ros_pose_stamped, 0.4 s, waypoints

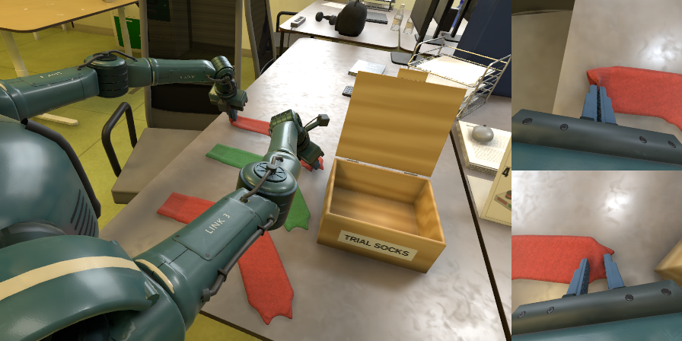R 729 -17 17, 63 -8 -77, -14 -99 0, 25. L 719 312 27, 40 17 -90, 40 -92 0, 3. Base. Camera 84 -372 532, 59 52 -62, 70 -71 7
right_pose: {position: {x: 0.7294, y: -0.0172, z: 0.0173}, orientation: {x: 0.939, y: -0.065, z: 0.336, w: 0.021}}
right_gripper: {position: 0.0251}
left_pose: {position: {x: 0.7187, y: 0.3123, z: 0.0268}, orientation: {x: -0.954, y: -0.200, z: -0.217, w: 0.043}}
left_gripper: {position: 0.0028}
base: {forward: 0.0000, left: 0.0000, turn_left: 0.000}

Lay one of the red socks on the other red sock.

right_pose: {position: {x: 0.7297, y: -0.0091, z: 0.0124}, orientation: {x: 0.941, y: -0.063, z: 0.333, w: 0.024}}
right_gripper: {position: 0.0042}
left_pose: {position: {x: 0.7191, y: 0.3122, z: 0.0264}, orientation: {x: -0.955, y: -0.200, z: -0.217, w: 0.044}}
left_gripper: {position: 0.0054}
base: {forward: -0.0001, left: -0.0001, turn_left: 0.000}
